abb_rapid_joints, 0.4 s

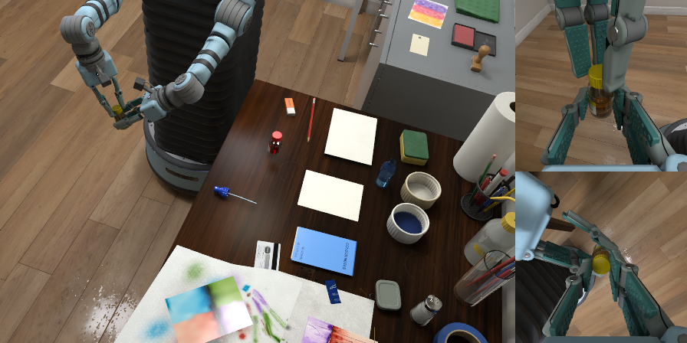R joints 45 -11 53 8 -97 140, 502 -68 770, -1 26 -97, 75 -64 -18, 24. L joints 35 -10 41 46 -63 89, 501 -51 722, 22 -77 -61, -97 -23 -6, 31. Torso joints 297. Camera 1280 483 1712, -60 -11 -79, -31 95 11
T_ROB_R: MoveAbsJ [45.3,-10.6,53.2,7.7,-97.3,139.8], vmax, fine, tool0;
T_ROB_R: g_MoveTo 23.7;
T_ROB_L: MoveAbsJ [35.1,-10.2,40.7,46.2,-63.0,88.7], vmax, fine, tool0;
T_ROB_L: g_MoveTo 31.5;
Set_torso [297.4];

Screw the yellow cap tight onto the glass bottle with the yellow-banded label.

T_ROB_R: MoveAbsJ [45.3,-10.6,53.1,7.7,-97.0,140.3], vmax, fine, tool0;
T_ROB_R: g_MoveTo 46.4;
T_ROB_L: MoveAbsJ [34.4,-10.3,41.8,45.8,-62.8,89.3], vmax, fine, tool0;
T_ROB_L: g_MoveTo 22.0;
